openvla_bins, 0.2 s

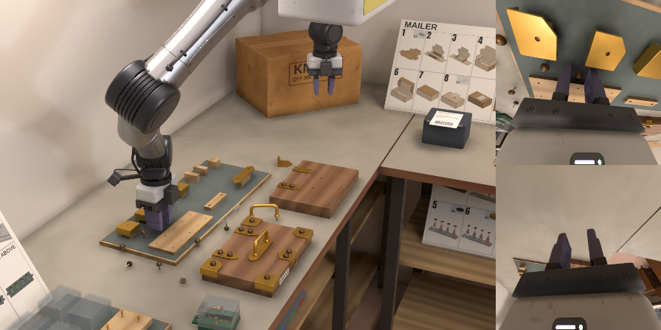R 220 -221 2100, 1 91 42, 100 -3 4, 30. L -202 126 1637, 0 90 43, 43 -39 82, 26. Base. Camera 1648, -1 -90 -43

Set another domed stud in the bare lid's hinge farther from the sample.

128 128 128 128 128 128 81 128 128 128 128 128 128 18 128 128 128
